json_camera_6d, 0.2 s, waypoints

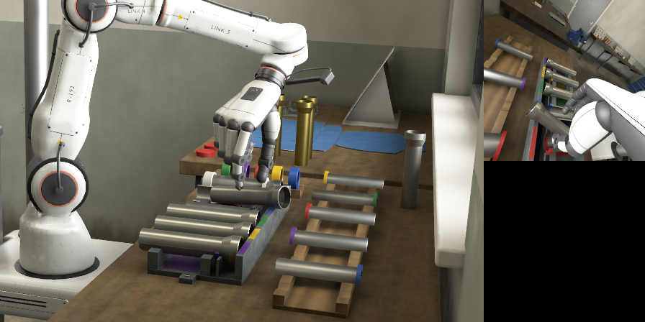R 19 32 1627, -4 97 23, -60 16 -78, 31, tips 21 30 177, 22 103 178, 9 62 106, -14 57 93, -30 56 84. Camera 495, 5 -97 -23
{"arm": {"position": [0.019, 0.032, 1.627], "rotation": [0.799, 0.172, -0.575, -0.599, 0.159, -0.785], "gripper": 0.031, "thumb": [0.021, 0.030, 0.177], "index": [0.022, 0.103, 0.178], "middle": [0.009, 0.062, 0.106], "ring": [-0.014, 0.057, 0.093], "little": [-0.030, 0.056, 0.084]}}

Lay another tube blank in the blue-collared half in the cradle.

{"arm": {"position": [0.018, 0.033, 1.627], "rotation": [0.800, 0.172, -0.575, -0.598, 0.160, -0.785], "gripper": 0.031, "thumb": [0.021, 0.031, 0.177], "index": [0.021, 0.102, 0.178], "middle": [0.009, 0.062, 0.106], "ring": [-0.014, 0.057, 0.094], "little": [-0.030, 0.056, 0.084]}}
